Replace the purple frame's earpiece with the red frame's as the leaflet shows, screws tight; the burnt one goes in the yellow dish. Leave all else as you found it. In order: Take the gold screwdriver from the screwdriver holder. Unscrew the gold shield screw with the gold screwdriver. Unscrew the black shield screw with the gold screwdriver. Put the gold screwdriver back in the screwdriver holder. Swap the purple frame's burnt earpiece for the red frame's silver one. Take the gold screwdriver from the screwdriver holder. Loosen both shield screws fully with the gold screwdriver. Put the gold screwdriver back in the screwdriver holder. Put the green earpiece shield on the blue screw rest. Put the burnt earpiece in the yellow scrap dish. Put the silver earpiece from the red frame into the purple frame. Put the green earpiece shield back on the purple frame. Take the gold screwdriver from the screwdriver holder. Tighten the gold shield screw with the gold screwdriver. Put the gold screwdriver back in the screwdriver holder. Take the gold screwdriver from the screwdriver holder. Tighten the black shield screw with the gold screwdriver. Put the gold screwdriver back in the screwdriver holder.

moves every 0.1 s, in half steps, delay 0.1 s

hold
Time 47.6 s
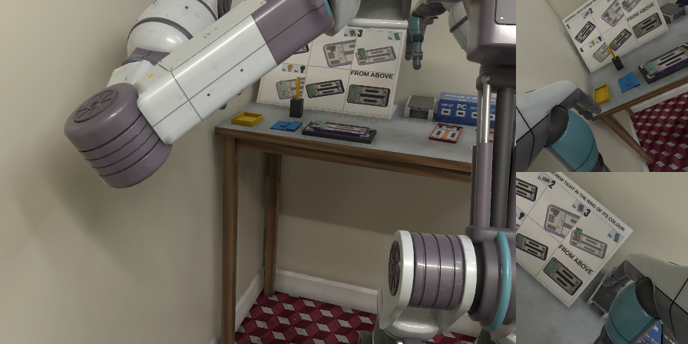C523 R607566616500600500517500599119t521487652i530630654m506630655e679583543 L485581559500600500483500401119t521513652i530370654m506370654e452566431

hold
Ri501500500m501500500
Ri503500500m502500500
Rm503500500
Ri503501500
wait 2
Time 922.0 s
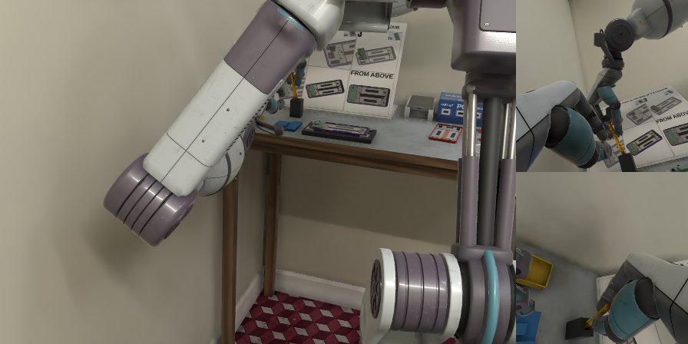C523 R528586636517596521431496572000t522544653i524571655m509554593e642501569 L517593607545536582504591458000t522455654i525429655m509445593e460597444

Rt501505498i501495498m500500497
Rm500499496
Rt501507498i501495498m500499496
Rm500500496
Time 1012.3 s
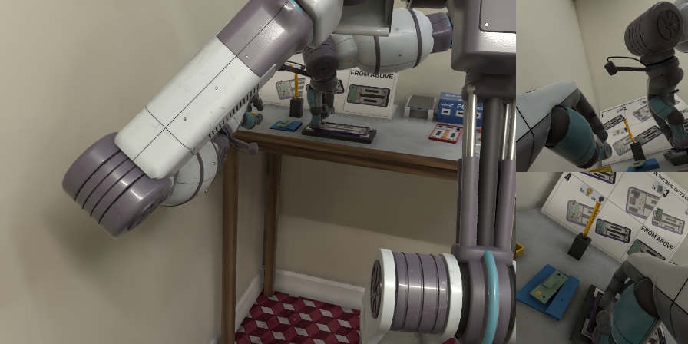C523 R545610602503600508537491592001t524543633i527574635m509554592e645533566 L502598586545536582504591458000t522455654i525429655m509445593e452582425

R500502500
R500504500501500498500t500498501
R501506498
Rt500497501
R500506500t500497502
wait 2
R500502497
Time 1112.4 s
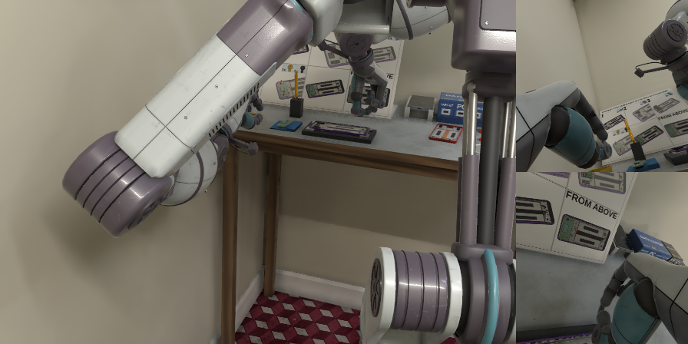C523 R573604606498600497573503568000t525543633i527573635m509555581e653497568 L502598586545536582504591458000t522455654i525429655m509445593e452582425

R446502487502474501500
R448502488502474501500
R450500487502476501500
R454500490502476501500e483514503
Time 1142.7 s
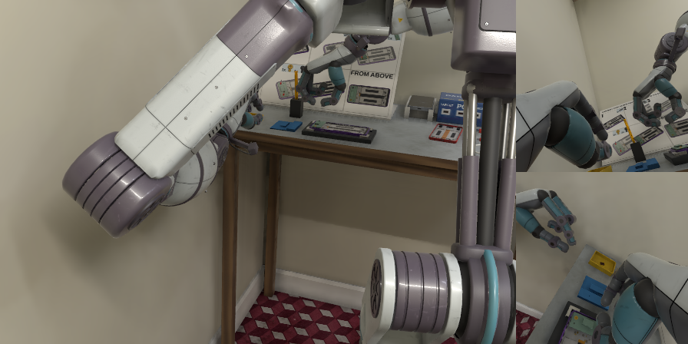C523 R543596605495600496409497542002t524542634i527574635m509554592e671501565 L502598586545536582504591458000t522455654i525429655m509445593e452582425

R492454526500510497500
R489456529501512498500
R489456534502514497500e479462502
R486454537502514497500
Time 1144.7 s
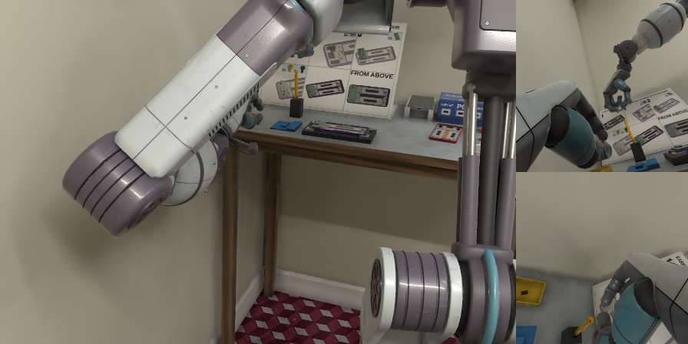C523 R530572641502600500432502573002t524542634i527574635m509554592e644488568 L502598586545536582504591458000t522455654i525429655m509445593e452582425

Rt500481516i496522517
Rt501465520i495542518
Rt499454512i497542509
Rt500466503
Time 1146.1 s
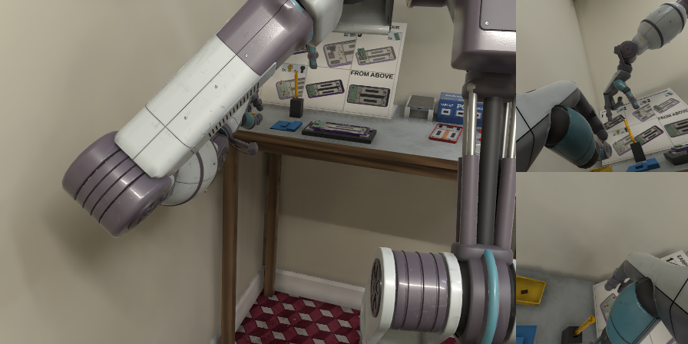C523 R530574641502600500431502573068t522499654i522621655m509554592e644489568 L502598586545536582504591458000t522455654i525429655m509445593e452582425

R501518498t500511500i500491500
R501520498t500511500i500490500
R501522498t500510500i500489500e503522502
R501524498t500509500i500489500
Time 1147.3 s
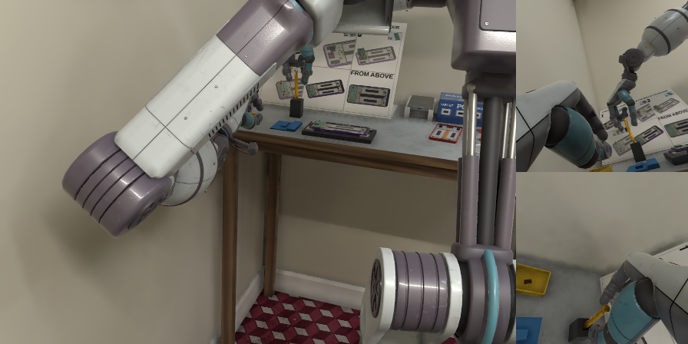C523 R531586640502600500432502573020t521530654i523586655m509554592e644497569 L502598586545536582504591458000t522455654i525429655m509445593e452582425

Rt500502500i500498500m500500501
R500500500t500503499i500497499m500501500
Rt500499500i500501500m500500501
Rt500499500
Rm500500501
Rt500501500
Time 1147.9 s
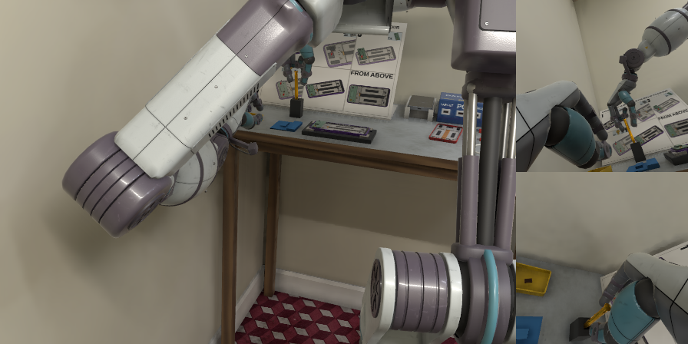C523 R531586640502600500431502573016t521532653i523583654m509554593e644497569 L502598586545536582504591458000t522455654i525429655m509445593e452582425

Rt500505500i500497500
R497500500
hold
Rt499500500i500501500
Rt500503499i500497499m500500498
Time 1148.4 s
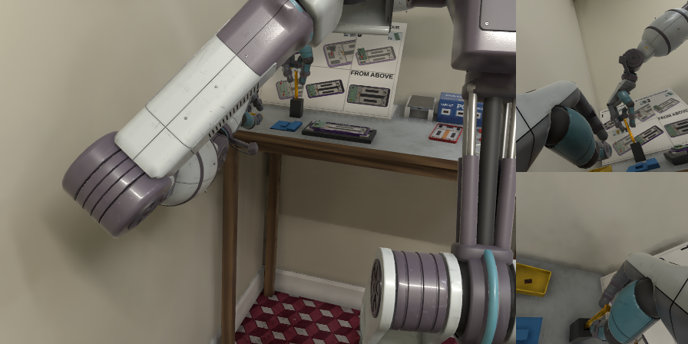C523 R531586640502600500432502573009t521538653i523580654m509555592e644497569 L502598586545536582504591458000t522455654i525429655m509445593e452582425

Rt500500501i500499500m500499500
Rt500501500i500500501m500499500
Rt500504499i500498500m500500497
Rt500499500i500500501m500501500
Rt500501500i500499500
Rt500504499i500496499m500500499
Rt500502500i500497500m500500501
Rt500503500i501496500
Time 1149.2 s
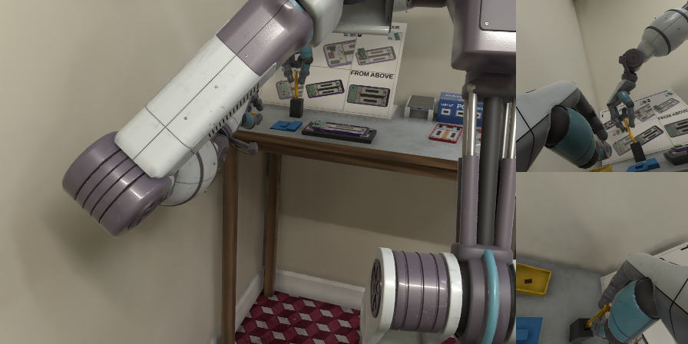C523 R531586640502600500431502573003t522542652i524577654m509554591e644497569 L502598586545536582504591458000t522455654i525429655m509445593e452582425

Rt500501501i500497501
Rt500502500i501496500
Rt500503500i501495500
Rt500504500i501494500
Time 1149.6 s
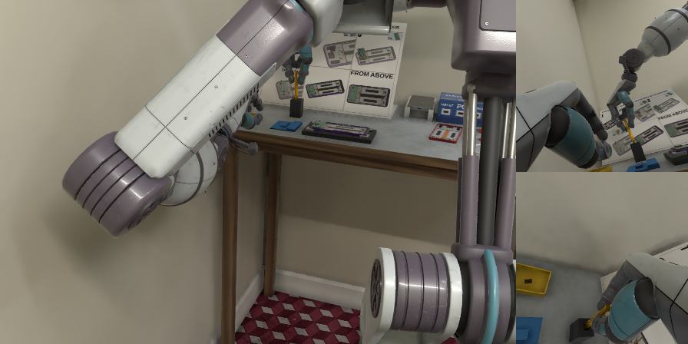C523 R531586640502600500431502573000t522543653i524572655m509555593e644497569 L502598586545536582504591458000t522455654i525429655m509445593e452582425

Rt500499500i500495500
Rt500501500i500499500
Rt500504499i500496498m500500498
Rt501507498i501496498m500499496
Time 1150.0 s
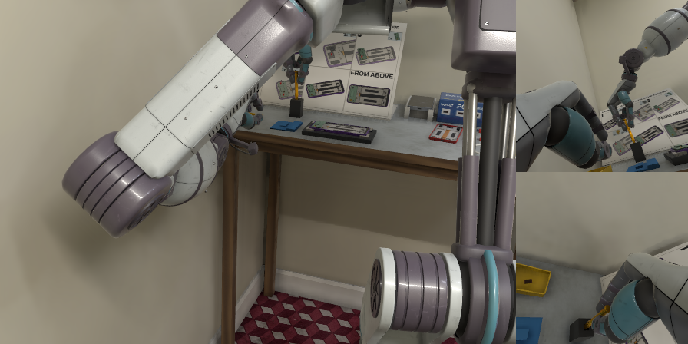C523 R531586640502600500431502573000t521543653i524570655m509555593e644497569 L502598586545536582504591458000t522455654i525429655m509445593e452582425

Rt501507498i501494498
Rm500500496
Rm500500496
Rm500500496
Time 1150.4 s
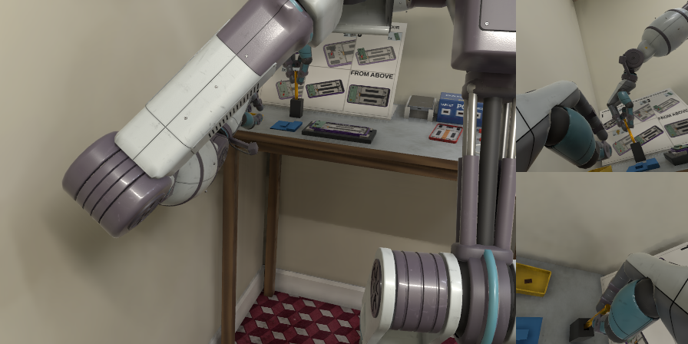C523 R531586640502600500431502573000t521545653i525570655m509554588e644497569 L502598586545536582504591458000t522455654i525429655m509445593e452582425

Rm500500496
Rt501507498i501493498m500500496
Rt501511497i502489496
Rt501513496i502487495m500501497
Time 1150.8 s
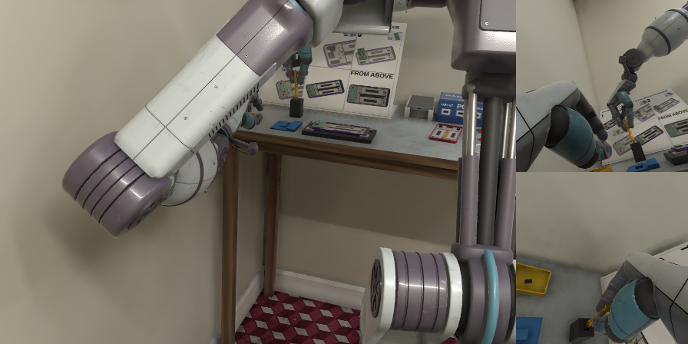C523 R531586640502600500431502573000t521545653i525569655m509554583e644497569 L502598586545536582504591458000t522455654i525429655m509445593e452582425

Ri502487496
Ri502488496m500501498
Rt502513496m500501498
hold
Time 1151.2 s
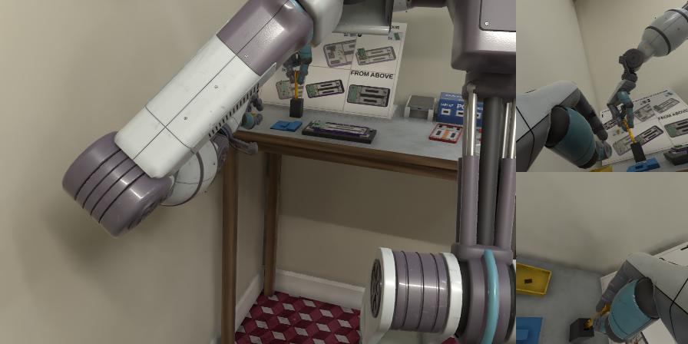C523 R531586640502600500431502573000t521545653i525569655m509555580e644497569 L502598586545536582504591458000t522455654i525429655m509445593e452582425

Rt502515495i502486494
R500498500t503518494i503483493
R500496500t503519494
R500492500
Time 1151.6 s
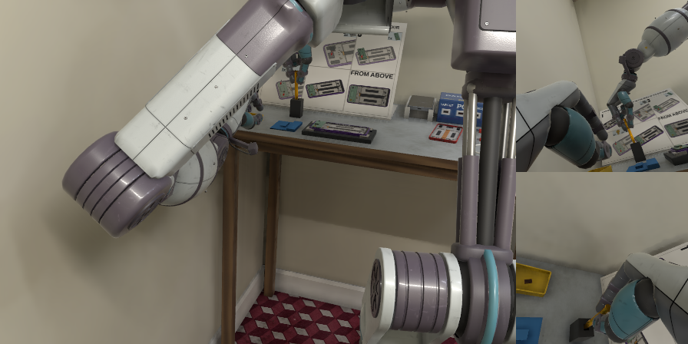C523 R531586640502600500431502573000t521545653i525569655m509556579e644497569 L502598586545536582504591458000t522455654i525429655m509445593e452582425

R499490502i502482493
R499486502
R498482499
R498476499
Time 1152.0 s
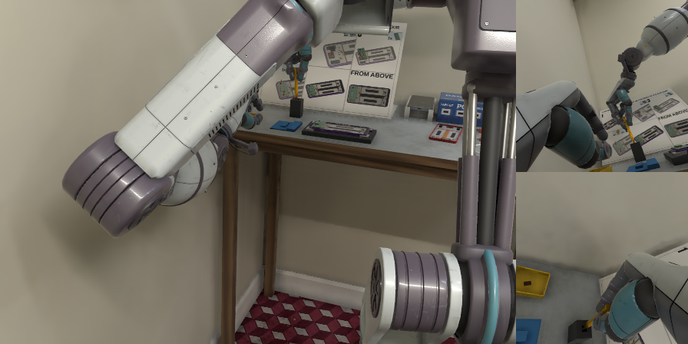C523 R530584640502600500431502573000t521546653i524569655m509556579e644496569 L502598586545536582504591458000t522455654i525429655m509445593e452582425

R497472500
R497472500
R497472500
R498474503
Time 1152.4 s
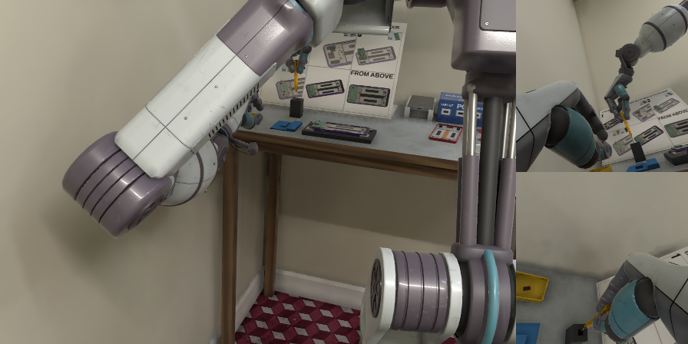C523 R530578640502600500431502573000t521546653i524569655m509556579e644493569 L502598586545536582504591458000t522455654i525429655m509445593e452582425

R498476503
R500484500499500502500
R502488497
R504492491
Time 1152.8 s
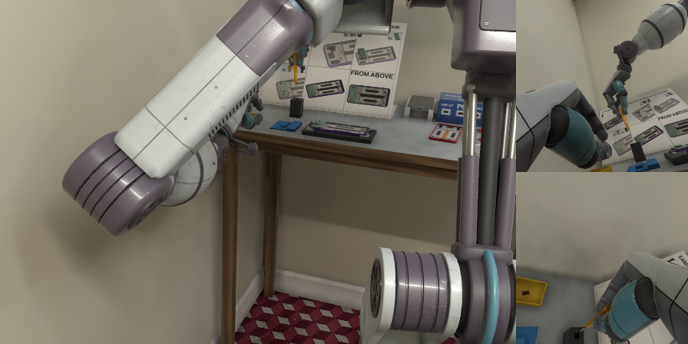C523 R530573640502600499431501573000t521546653i524569655m509556579e645491569 L502598586545536582504591458000t522455654i525429655m509445593e452582425

R506492485500498503500
R509498470502498504500
R515500454502498504500
R518500442502498504500
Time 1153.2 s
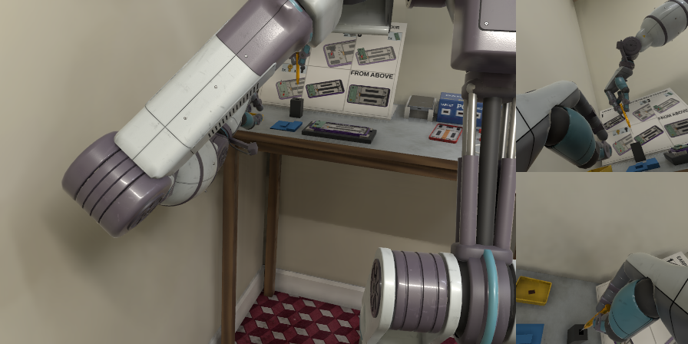C523 R531572634499600501431499572000t521546653i524569655m509556579e651488568 L502598586545536582504591458000t522455654i525429655m509445593e452582425

R521500434501498506500e548478490
R522504430499496504500
R522506427500496503500 L500500503
R522510427500498503500 L508498513
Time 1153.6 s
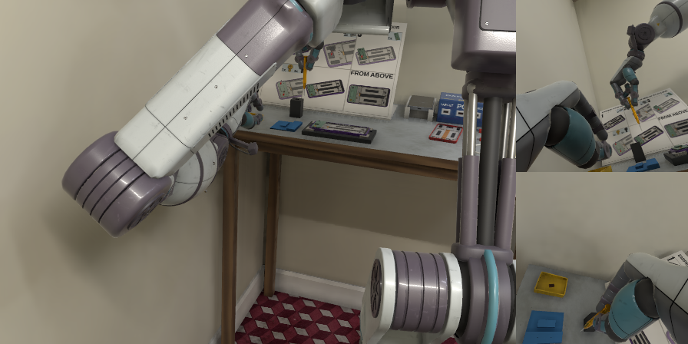C523 R535573621496600502429496571000t521546653i524569655m509556579e659485566 L502598586545536582504591458000t522455654i525429655m509445593e452582425

R520512429500498503500 L514496525
R520514433499496502500 L518498534
R516516438 L520498541
R512516448 L521496544
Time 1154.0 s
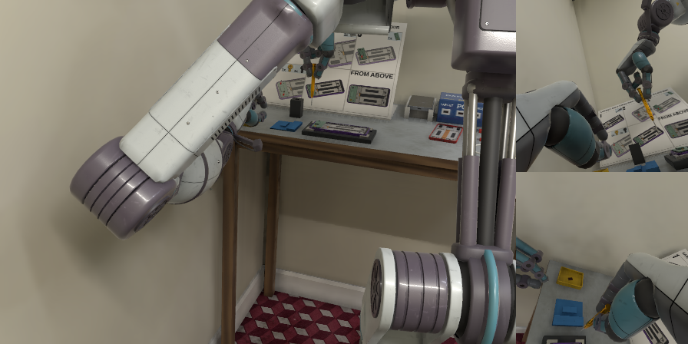C523 R540575606494600503428494569000t521546653i524569655m509556579e668486564 L505598592545536582504591458000t522455654i525429655m509445593e453585429

R507516459498498499500 L522496545
R506516475498496499500e508504499 L524494546
R504516488 L524492549
R501514496499498502500 L524494549
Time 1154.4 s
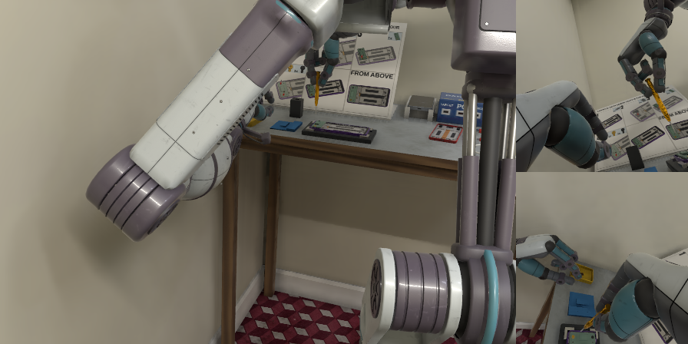C523 R541579598494600503427494568000t521546653i524569655m509556579e672488563 L510596602545536582504591458000t522455654i525429655m509445593e455591438

R500514500499498502500 L524494549
R502516501500496500500t504518494 L524496546
R500514500 L523494543
R498512499 L523496540
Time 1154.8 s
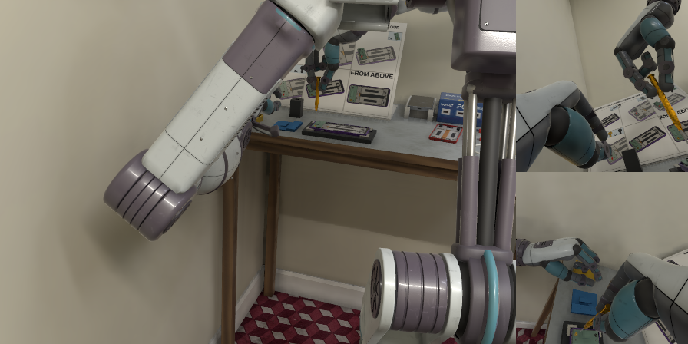C523 R542582598494600502426494566000t521546653i524569655m509556579e672490563 L516595612545536582504591458000t522455654i525429655m509445593e459597449

R498508499 L520496538
R500508500500498500500 L519496535
R499506502 L517496529
R500504500 L510498517
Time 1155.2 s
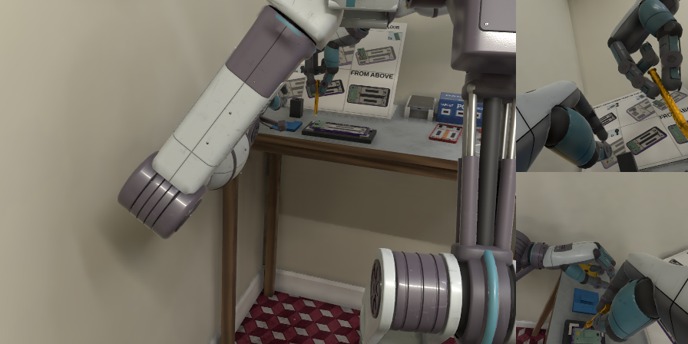C523 R541584598494600502425494566000t521546653i524569655m509556579e672492564 L520594621545536582504591458000t522455654i525429655m509445593e462600458

hold
R500500500
hold
hold
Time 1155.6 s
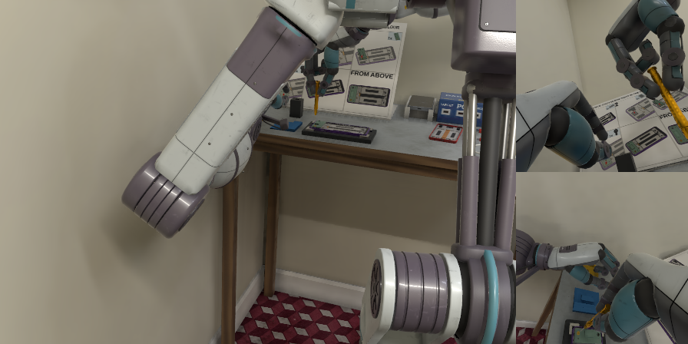C523 R541584598494600502425494566000t521546653i524569655m509556579e672492564 L521594622545536582504591458000t522455654i525429655m509445593e463601460

R501500498500502500500
R502502497
R501504498500504500500
R498504499
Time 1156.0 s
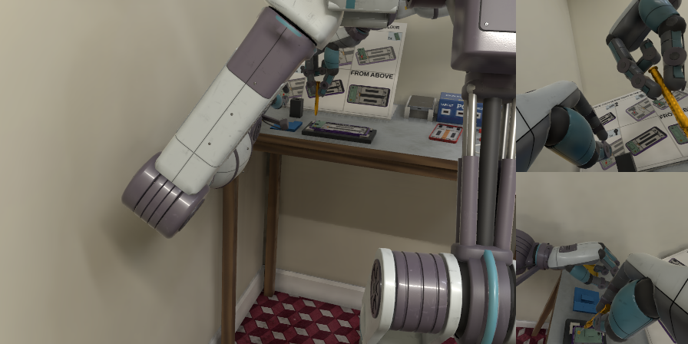C523 R542585598494600502426494567000t521546653i524569655m509556579e672492564 L521594622545536582504591458000t522455654i525429655m509445593e463601460

R498504499502502501500
R500504500503504500500
hold
R500502497500502500500
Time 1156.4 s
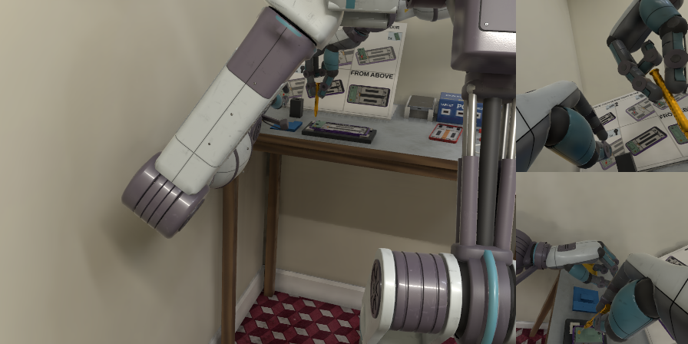C523 R541585598494600503428493569000t521546653i524569655m509556579e672494564 L521594622545536582504591458000t522455654i525429655m509445593e463601460

hold
hold
hold
R500498500500502500500
R500494500
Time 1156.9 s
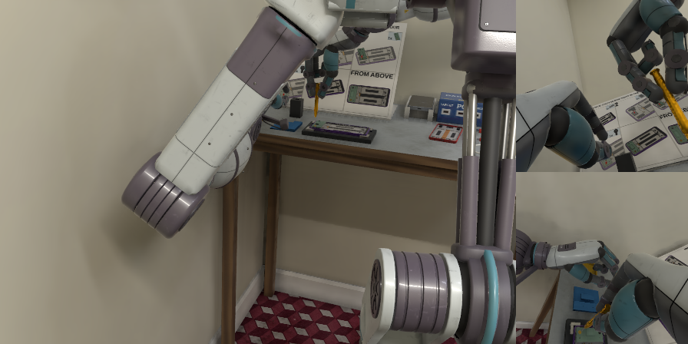C523 R541586598494600503428493569000t521546653i524569655m509556579e672495564 L521594622545536582504591458000t522455654i525429655m509445593e463601460

R501494498500502500500
R502498497500502500500
R500502497500502500500
R498504499500502500500t505518494i503483494
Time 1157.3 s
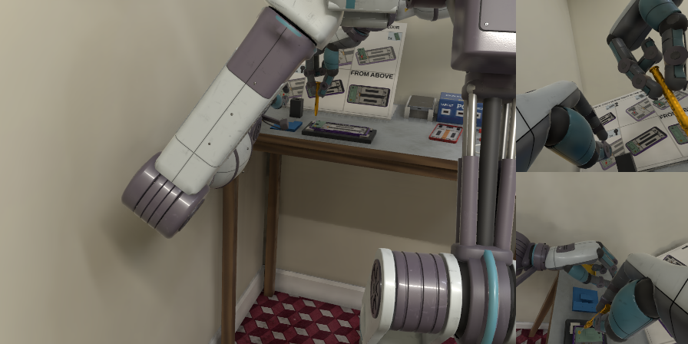C523 R542585597494600503429493570000t521546653i524569655m509556579e672494564 L521594622545536582504591458000t522455654i525429655m509445593e463601460

R500504500500502500500
R502504501500502500500
R502502501500502500500
R501502498500502500500
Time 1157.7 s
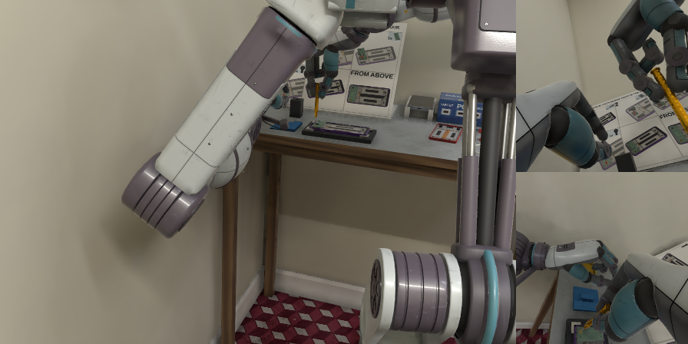C523 R541586597494600503430493571000t522546653i525569655m509556579e672495564 L521594622545536582504591458000t522455654i525429655m509445593e463601460

hold
R500500500
hold
hold
R500496500
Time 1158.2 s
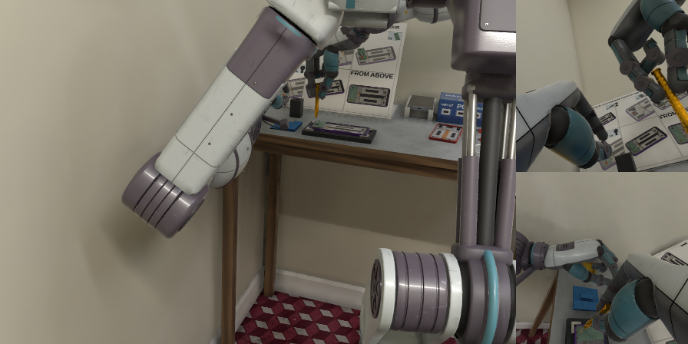C523 R542586597494600503431493572000t522546653i525569655m509556579e672496564 L521594622545536582504591458000t522455654i525429655m509445593e463601460

R502492501e498488499
R502492501500498500500
R500494503500496500500
R500498503500496500500
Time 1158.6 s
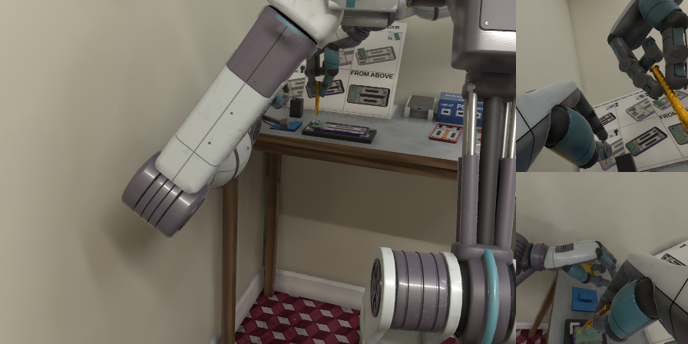C523 R542584597494600504430493571000t522546653i525569655m509556579e672494564 L521594622545536582504591458000t522455654i525429655m509445593e463601460

R501498506500496500500
R500502503
R498504499500502500500
R498506496500504500500
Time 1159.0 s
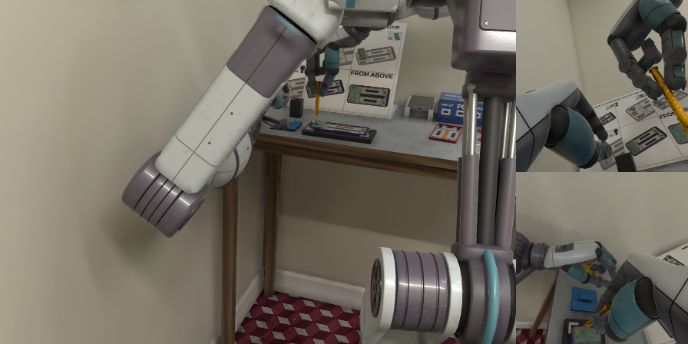C523 R542584598494600503429493570000t522546653i525569655m509556579e672493564 L521594622545536582504591458000t522455654i525429655m509445593e463601460

R498506496500504500500
hold
hold
hold
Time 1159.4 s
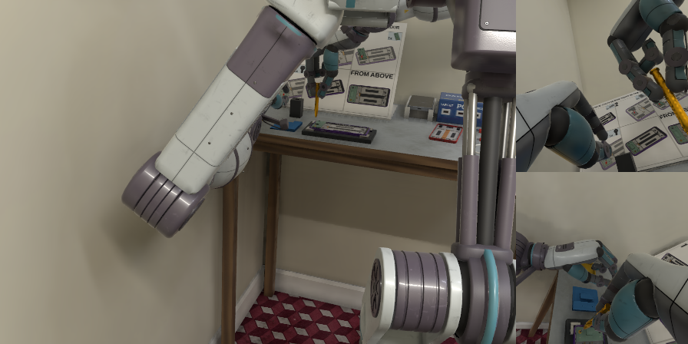C523 R541585597494600504430493571000t522546653i525569655m509556579e672495564 L521594622545536582504591458000t522455654i525429655m509445593e463601460

R500496500
R500494500502502501500
R502494501
R502496501
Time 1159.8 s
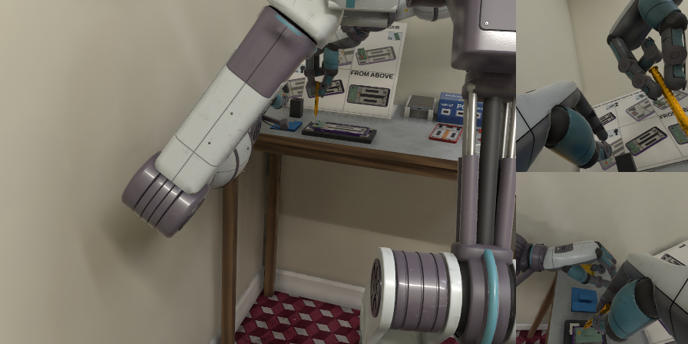C523 R541584597494600504431493572000t522546653i525569655m509556579e672495564 L521594622545536582504591458000t522455654i525429655m509445593e463601460

R500498503500502500500
R500504503
hold
R500502500502502501500
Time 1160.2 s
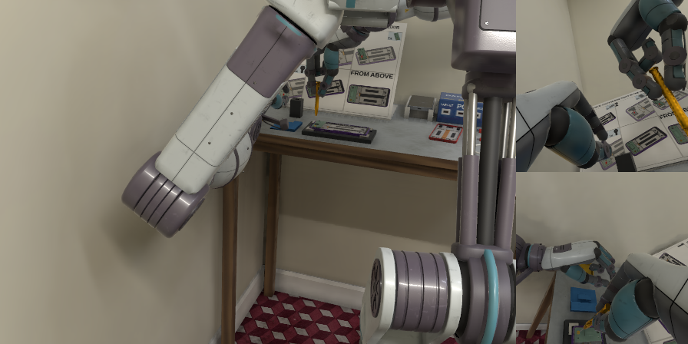C523 R542585598494600504432493573000t522546653i525569655m509556579e672495564 L521594622545536582504591458000t522455654i525429655m509445593e463601460

R501502498
hold
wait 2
R500502500
hold
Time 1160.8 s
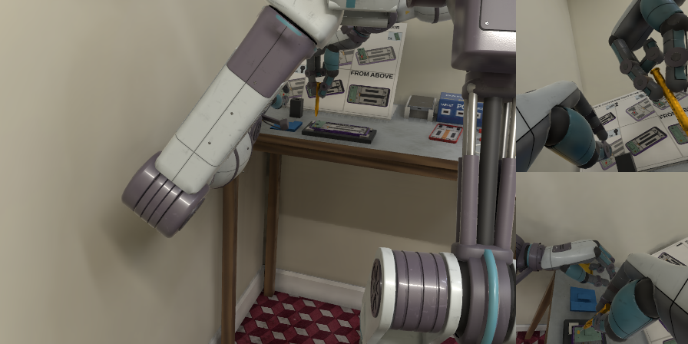C523 R542585598493600505432492573000t522546653i525569655m509556579e673496564 L521594622545536582504591458000t522455654i525429655m509445593e463601460

R500502500
hold
R500502500
R500504500
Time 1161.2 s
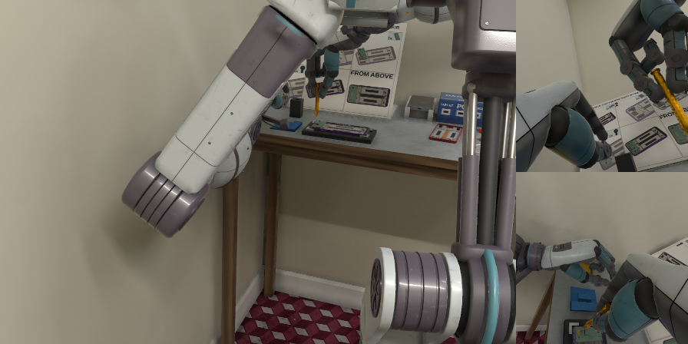C523 R542585598493600505432492573000t522546653i525569655m509556579e673496564 L521594622545536582504591458000t522455654i525429655m509445593e463601460

hold
hold
hold
R500500500
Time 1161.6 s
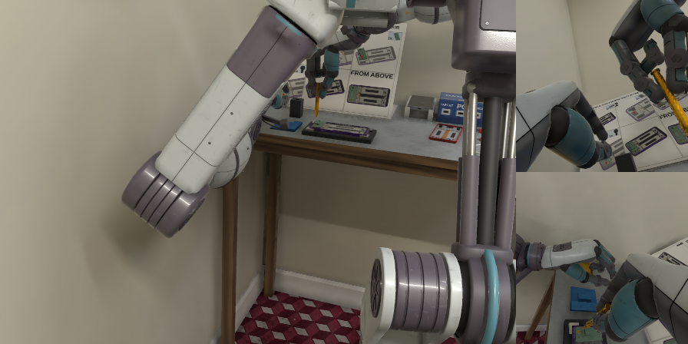C523 R542585598493600505432492573000t522546653i525569655m509556579e673496564 L521594622545536582504591458000t522455654i525429655m509445593e463601460

R500496500
R498496499
R500496497
R500500497
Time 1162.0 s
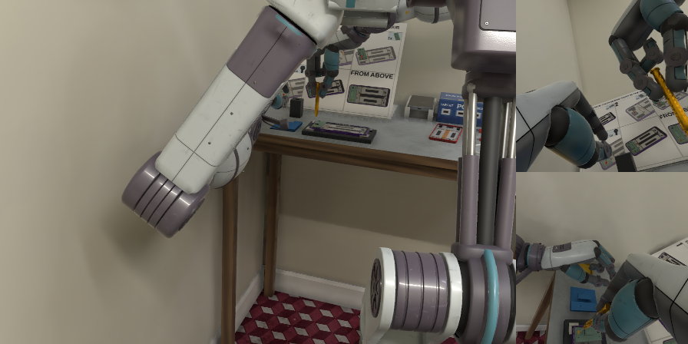C523 R542585598493600505432492573000t522546653i525569655m509556579e673496564 L521594622545536582504591458000t522455654i525429655m509445593e463601460

hold
R498504499
hold
R500502500
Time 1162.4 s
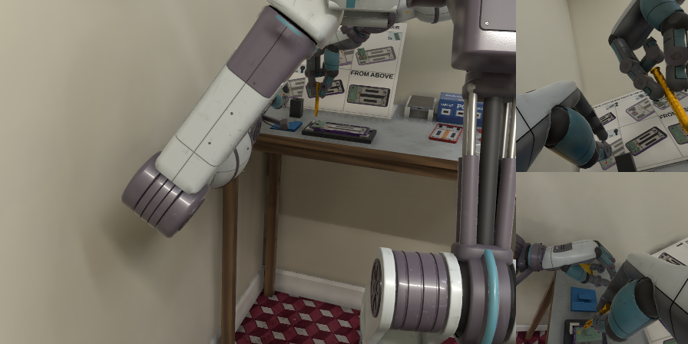C523 R542585597493600505432492573000t522546653i525569655m509556579e673496564 L521594622545536582504591458000t522455654i525429655m509445593e463601460

Rt503518494i503482493
hold
hold
hold
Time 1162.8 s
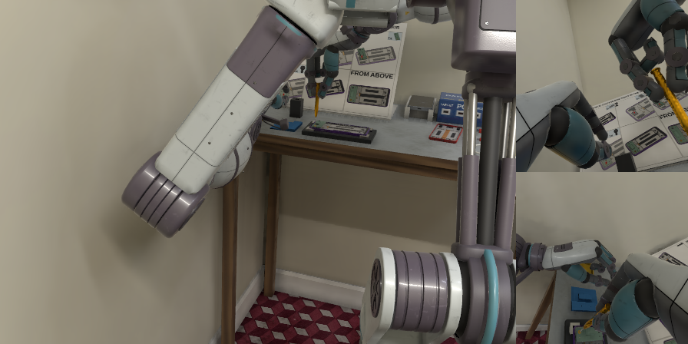C523 R542585597493600505432492573000t522546653i525569655m509556579e673496564 L521594622545536582504591458000t522455654i525429655m509445593e463601460

R499500502
hold
hold
R500502500
hold
